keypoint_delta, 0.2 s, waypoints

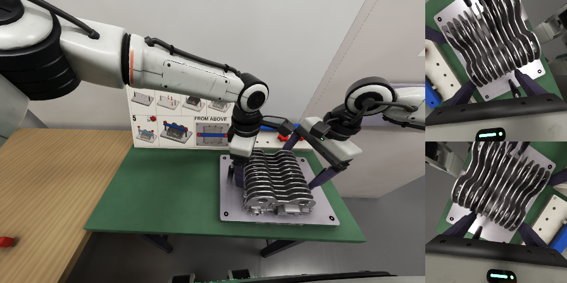R 260 389 249, -14 99 -1, -31 -3 95, 111. L 104 389 259, 14 99 -2, -38 4 -92, 106. Base. Head -4 46. Camera 461, 0 72 70, 100 0 0

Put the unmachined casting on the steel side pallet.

R500502508479502510496495501 L518504504523501505506495502 B500500500
